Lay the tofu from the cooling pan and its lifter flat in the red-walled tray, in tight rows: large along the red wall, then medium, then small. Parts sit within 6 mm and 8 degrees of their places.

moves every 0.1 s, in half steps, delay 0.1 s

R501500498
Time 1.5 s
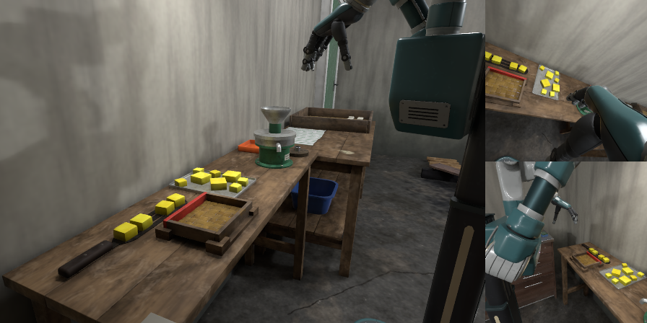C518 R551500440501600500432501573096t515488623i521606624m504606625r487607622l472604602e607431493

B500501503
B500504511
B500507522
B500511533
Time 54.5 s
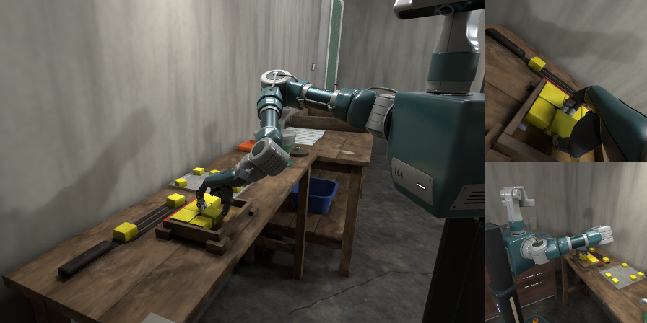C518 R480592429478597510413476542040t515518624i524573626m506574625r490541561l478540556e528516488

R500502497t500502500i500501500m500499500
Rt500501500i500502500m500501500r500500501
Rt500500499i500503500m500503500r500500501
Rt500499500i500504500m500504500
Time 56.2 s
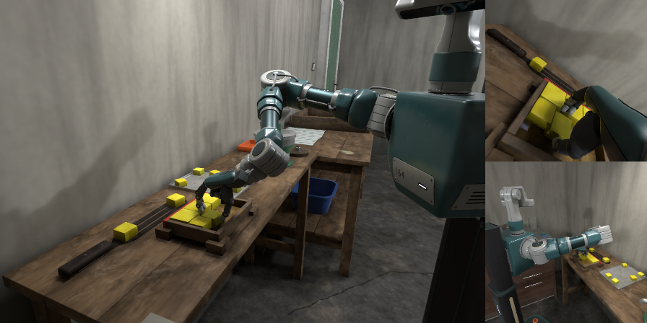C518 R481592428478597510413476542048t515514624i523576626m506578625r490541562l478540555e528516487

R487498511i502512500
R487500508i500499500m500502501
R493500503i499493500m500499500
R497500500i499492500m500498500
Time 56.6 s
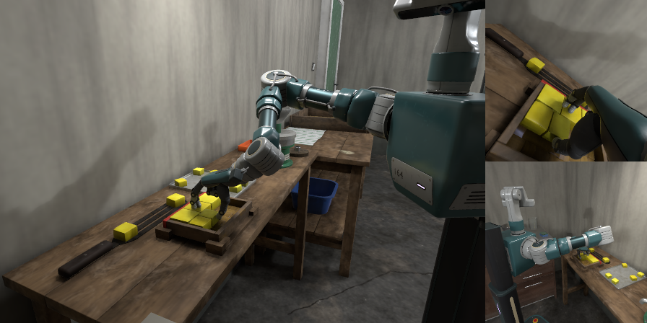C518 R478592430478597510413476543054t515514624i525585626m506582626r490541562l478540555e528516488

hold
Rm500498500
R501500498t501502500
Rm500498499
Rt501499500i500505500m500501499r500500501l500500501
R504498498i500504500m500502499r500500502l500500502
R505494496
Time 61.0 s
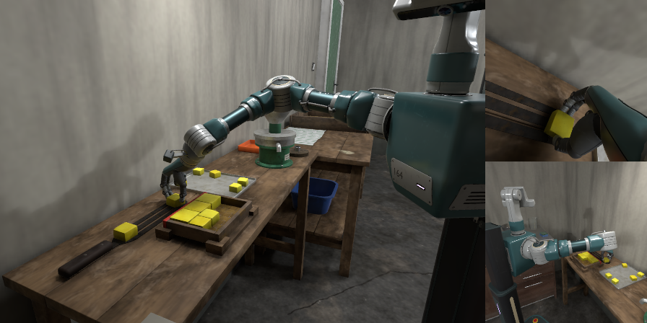C518 R447599468500600500420500560040t515518624i524573625m507573625r491540563l479539557e534520495

R501496498r500501498l500501499
R501476498
R505452496
R517426487500496500500
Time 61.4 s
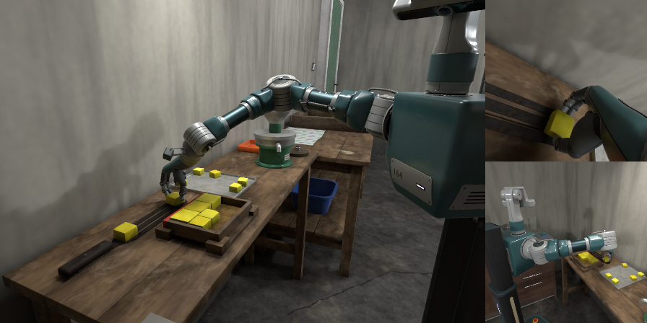C518 R447596468500600500420500560040t515518624i524572625m507573625r490541561l478540555e535520496

R534412473500492500500
R558428453500490500500e530466519
R581458435500488497500
R594482425500486497500
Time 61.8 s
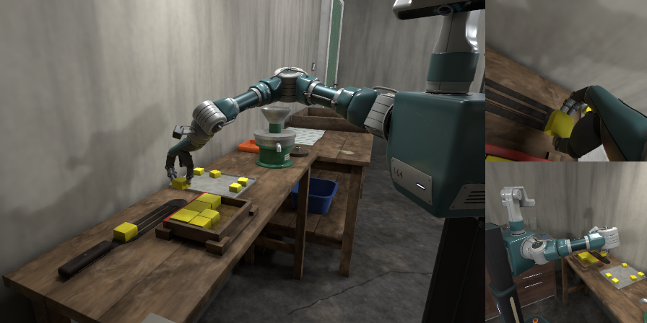C518 R456581461499600500417500555040t515518624i524572625m507573625r490541561l478540555e540513499

R596496421501484498500
R594506425500486500500
R588512430498488499500
R569520446500492497500
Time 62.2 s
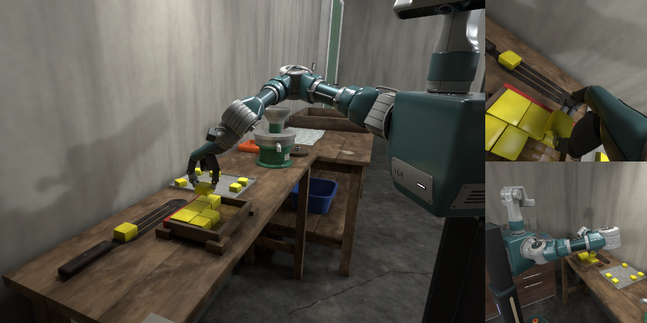C518 R476580446499600500411500546040t515518624i524572625m507573625r490541561l478540555e544512502

R544524463500494497500e492500494
R521518481
R507506493
hold
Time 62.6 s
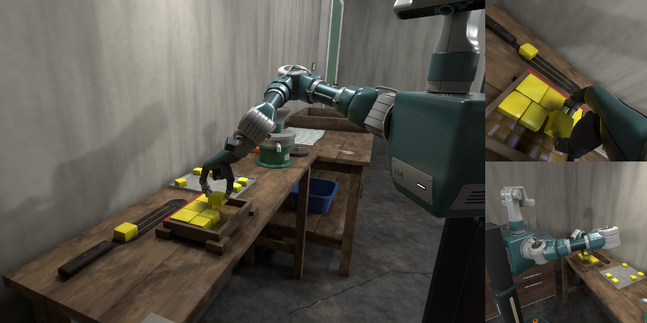C518 R484584440501600500410501543040t515518624i524572625m507573625r490541561l478540555e542512501

Rt502505500i499497500
hold
R503502500502500501500
R503508500504502501500
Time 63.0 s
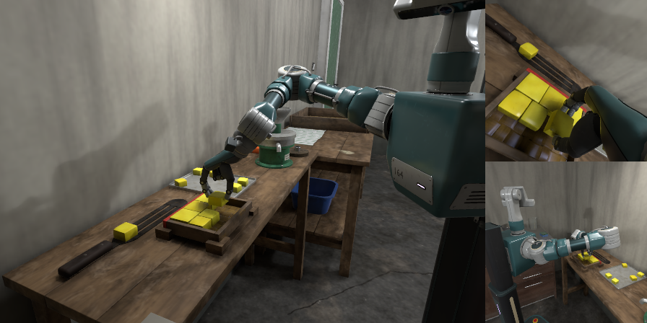C518 R484584440501600500410501543040t516517624i524573626m507573625r490541561l478540555e543512501

R503518500
R502522497502500501500
R504518495503500510500
R509512494507500517500
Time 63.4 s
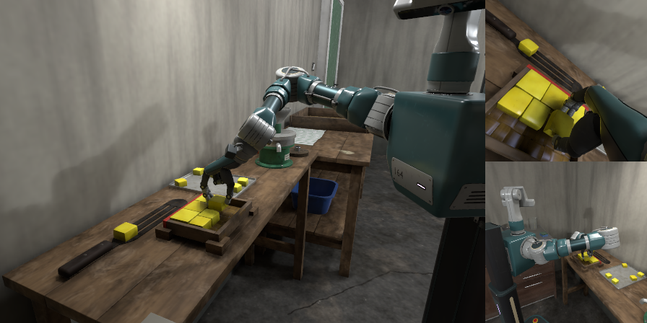C518 R484588440500600502410499544040t517517625i524573626m507573625r490541561l478540555e541513500

R510510493510500520500t499505499
R510510493512500521500
R510510493512500521500
R509510494510500520500
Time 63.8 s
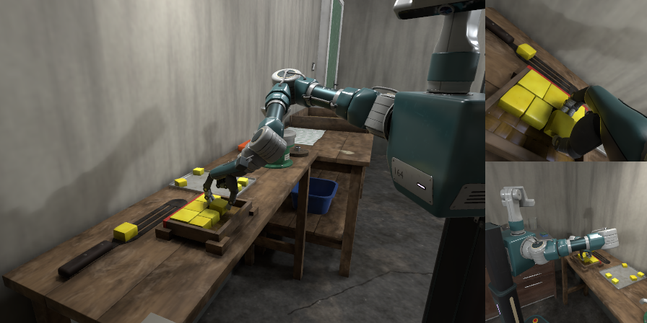C518 R485591440485598509411483543040t516517624i524573626m507573625r490541561l478540555e538515498

R505508494505500514500
R496508495t500504500i500498500
Rt500501500i500499500m500499500
Rt501500500i500502500m500501500
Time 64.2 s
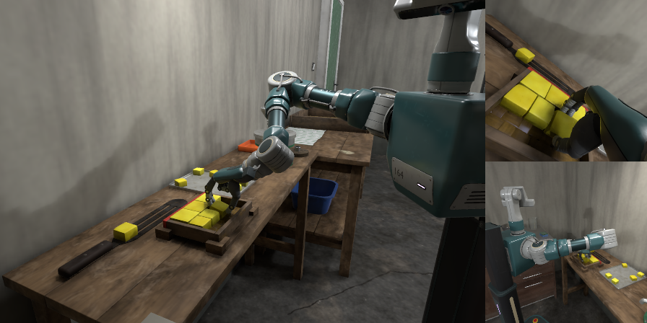C518 R485592439477597512413474542040t515516624i523571626m507572625r490541561l478540555e535517496

Rt500499500i500503500m500502500
Rt500499500i500504500m500503500
Rt500498499i500505500m500504500
Rt500498500i500506501m500505501
Ri501507501m500506501
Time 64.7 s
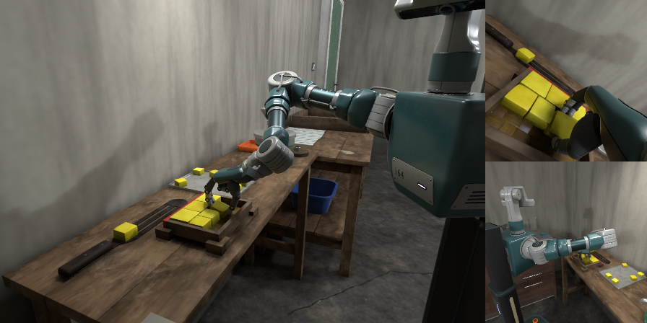C518 R485592439477597512413474542043t515514624i523572625m506573624r490541561l478540555e535517496

Ri501508501m500506501
Rt500502500i501509501m500506501
Ri501509500
Ri501510500m501506501
Ri501510500
Ri501511501
hold
Ri501511501m500505502
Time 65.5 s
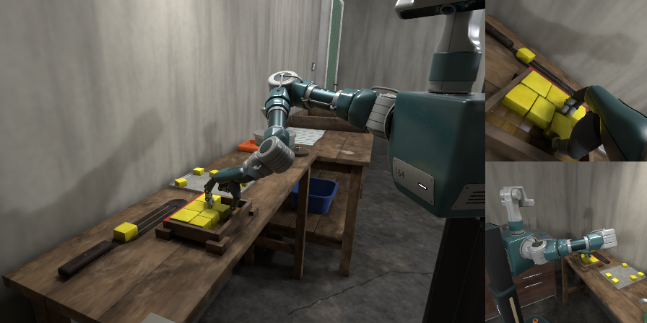C518 R485592439477597512413474542046t515515624i523575625m507577625r490541561l478540555e535517496

R495498504i501511501m500505502
R494496505499498502500i502512501
R490496507
R490500507i501503500m500502500
R493498503i499495499m500499499r500500501
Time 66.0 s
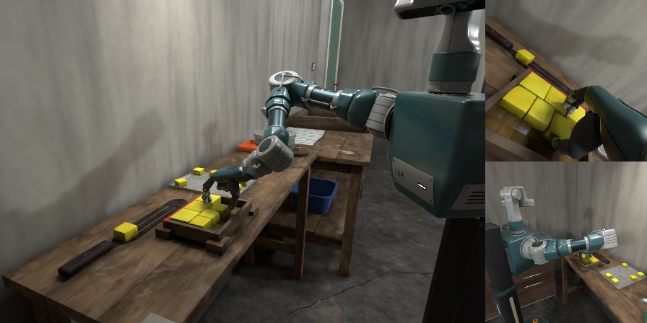C518 R484592440477597511413474542054t515515624i525585626m507582626r490541561l478540555e536517497

R497498500i499493499m500498499
Ri499495500
Rm500498500
R501498498
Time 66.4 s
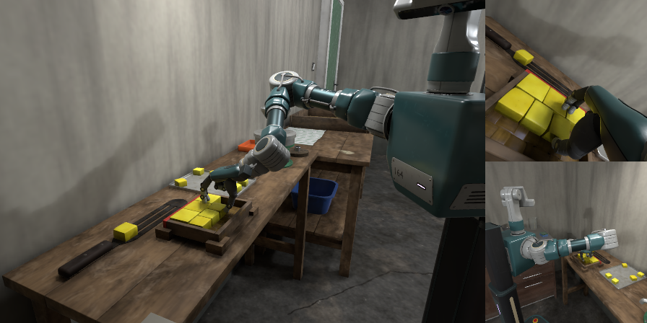C518 R483592440477597511413474542051t515514624i524579625m507580625r490541562l478540555e537517497

hold
Rt501498500i500504500m500503500r500500501l500500501
R504498498t500498500r500500502l500499502
R506494495t500498500r500499503l501499503
R506476495r500499503
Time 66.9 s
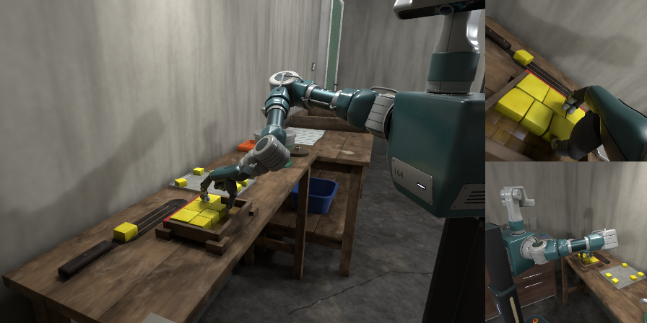C518 R483592440477597511413474542053t516512624i524581626m507581625r490541563l478540556e537517497

R504458498l500500502
R503454500l500500501e515474506
R495464496498500499500t500501500i500499500
R465478484498500496500
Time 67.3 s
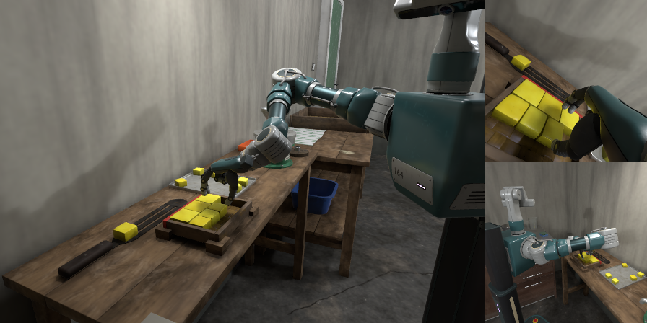C518 R483585440477597511413474542055t515511624i524582626m507582625r491540565l479539559e539514498

R427490475497502493500
R400498467497502490500
R388498464494502488500
R386496462492502487500
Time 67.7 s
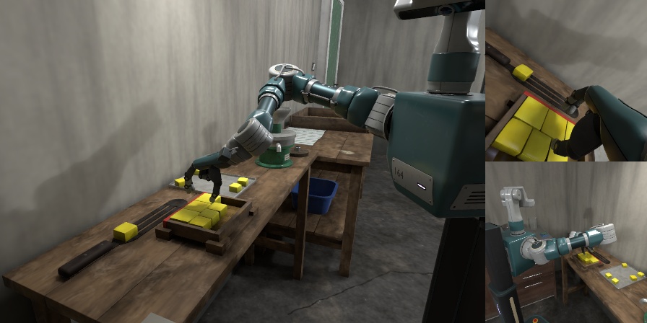C518 R470583436482598510412479543054t515512624i524581626m507582625r491540565l479539559e533511492

R388498464492502487500
R388498464494502488500
R388502464494502488500
R394514466493502490500
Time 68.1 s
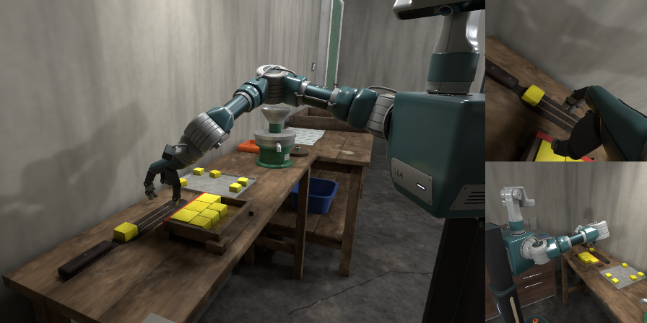C518 R446583428492600505411491545054t515512624i524581626m507582625r491540565l479539559e522513478

R406526469493502493500
R435536480496502495500
R465538490
R488524496500500500500
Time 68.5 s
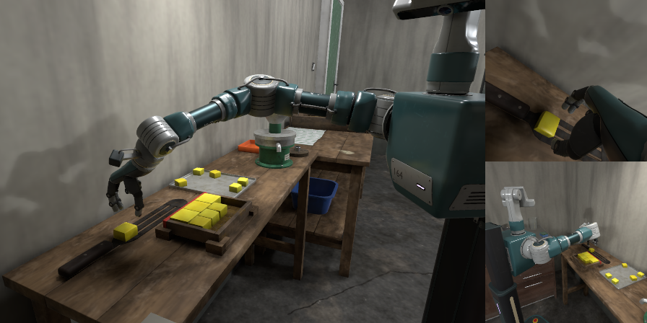C518 R427588421500600500412500547054t515512624i524581626m507582625r491540565l479539559e514520461

R498508499
hold
hold
hold
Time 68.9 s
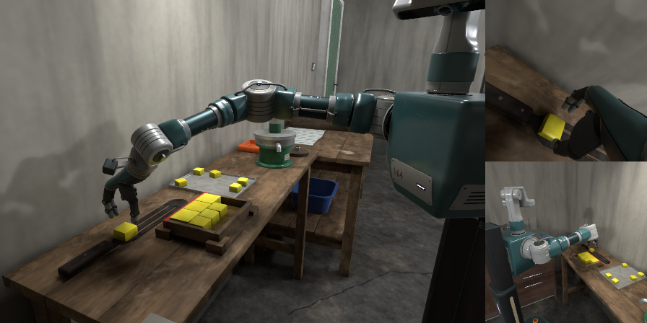C518 R425591421500600500412500547054t515512624i524581626m507582625r491540565l479539559e513522459

R501518498
R502536497
R502540497
R501528498
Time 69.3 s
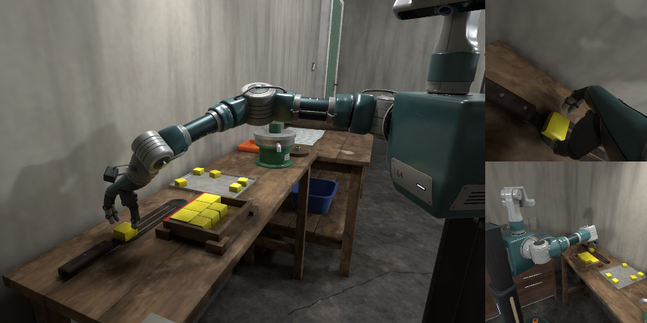C518 R425596421500600500412500547054t515512624i524581626m507582625r491540565l479539559e512524458

R503514500
R503504500
R503500500499500502500
Rt500503500i500497500m500497500
